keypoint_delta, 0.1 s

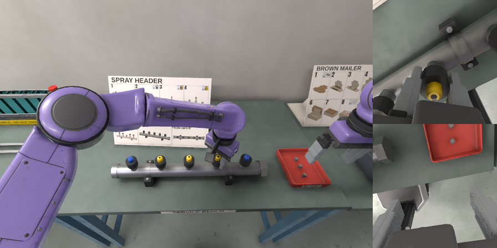R 396 402 262, 0 100 0, 100 0 0, 94. L 109 519 326, 0 100 0, 73 0 -68, 36. Base. Head 0 46. Camera 624, 0 72 70, 100 0 0

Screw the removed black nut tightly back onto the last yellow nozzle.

R500500500505500499496500499 L501499500471500494528500507 B500500500
